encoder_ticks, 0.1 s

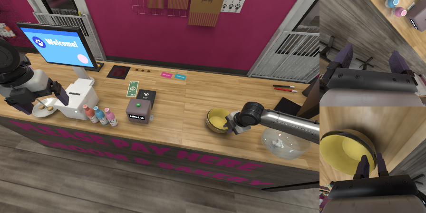R joints 43 82 -65 113 71 -66 123, 407 -467 70, 14 0 -99, -99 0 -14, 22. L joints 87 36 -63 85 86 -115 48, 581 230 357, 0 0 -100, 0 -100 0, 94. Torso joints 356. Camera 230 -24 677, 56 -19 -80, -32 -95 0
2535,2983,1313,3331,2857,1300,3447,22,3043,2454,1329,3020,3022,739,2598,94,356

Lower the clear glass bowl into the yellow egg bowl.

2551,3007,1331,3358,2883,1274,3440,22,3043,2454,1329,3020,3022,739,2598,94,356
